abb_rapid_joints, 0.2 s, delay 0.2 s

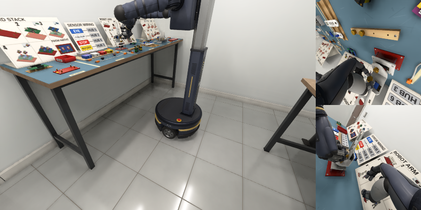R joints 77 26 -81 62 102 -39 -31, 706 -52 984, 15 21 -97, 55 79 26, 33, tips 15 23 124, 24 71 125, 7 71 125, -10 40 66, -21 39 59. L joints 73 35 -91 100 28 -50 -44, 649 90 957, 91 24 -34, 0 82 57, 5, tips 15 -33 124, 16 -61 124, 6 -44 67, -10 -40 60, -21 -39 54. Torso joints 728. Base. Camera -370 1202 1127, 39 -73 -55, -88 -48 2
T_ROB_R: MoveAbsJ [77.2,25.7,-81.2,62.3,101.9,-39.4,-30.8], vmax, fine, tool0;
T_ROB_R: g_MoveTo 32.7;
T_ROB_R: Set_thumb [14.9,23.1,124.3];
T_ROB_R: Set_index [23.6,70.6,125.4];
T_ROB_R: Set_middle [6.6,71.0,125.3];
T_ROB_R: Set_ring [-9.6,40.0,66.4];
T_ROB_R: Set_little [-21.5,39.2,59.2];
T_ROB_L: MoveAbsJ [72.7,34.5,-91.0,100.0,28.1,-49.6,-44.2], vmax, fine, tool0;
T_ROB_L: g_MoveTo 4.6;
T_ROB_L: Set_thumb [15.2,-32.7,123.7];
T_ROB_L: Set_index [15.5,-61.1,124.4];
T_ROB_L: Set_middle [6.3,-43.5,67.0];
T_ROB_L: Set_ring [-10.1,-40.1,59.8];
T_ROB_L: Set_little [-21.3,-39.5,53.9];
Set_torso [728.0];
Set_base [0.0,0.0,0.0];

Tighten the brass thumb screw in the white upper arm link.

T_ROB_R: MoveAbsJ [77.1,25.6,-81.2,62.2,101.9,-39.3,-30.8], vmax, fine, tool0;
T_ROB_R: Set_thumb [15.0,23.3,124.4];
T_ROB_R: Set_index [23.6,70.4,125.4];
T_ROB_R: Set_middle [6.5,70.7,125.2];
T_ROB_R: Set_ring [-9.6,40.0,66.5];
T_ROB_R: Set_little [-21.3,39.3,59.0];
T_ROB_L: MoveAbsJ [77.6,27.2,-96.5,96.8,30.8,-63.8,-51.7], vmax, fine, tool0;
T_ROB_L: g_MoveTo 5.7;
T_ROB_L: Set_thumb [13.6,-31.0,123.0];
T_ROB_L: Set_index [18.1,-63.3,124.6];
T_ROB_L: Set_middle [6.3,-43.5,68.0];
T_ROB_L: Set_ring [-10.1,-40.1,60.8];
T_ROB_L: Set_little [-20.8,-39.4,53.7];
